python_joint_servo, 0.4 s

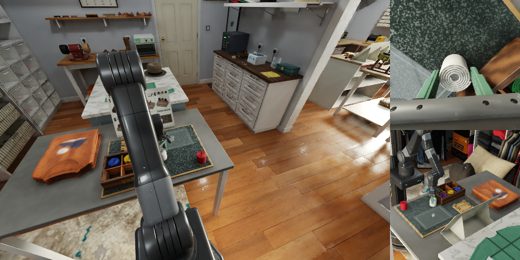R joints -4 45 95 0 39 -41, 529 -36 62, 0 0 -100, -70 71 0, 55. Torso joints 472. Base. Camera -88 -28 728, 72 -25 -65, -33 -94 0
arm.servo_j([-0.063, 0.793, 1.655, -0.004, 0.689, -0.713])
arm.gripper.move(0.055)
torso.move(0.472)
base.move(0.000, 0.000, 0.000)

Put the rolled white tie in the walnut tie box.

arm.servo_j([-0.064, 0.783, 1.656, -0.006, 0.697, -0.710])
arm.gripper.move(0.045)
